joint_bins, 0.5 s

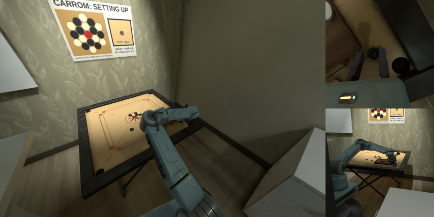R joints -14 72 -79 102 -44 -83 -62, 626 -273 531, 59 -10 -80, -17 -99 0, 37. Torso joints 122. Base. Camera 22 152 1128, 77 -30 -56, -36 -93 0

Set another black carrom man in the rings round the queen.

127 131 131 130 132 130 124 130 128 128 128 128
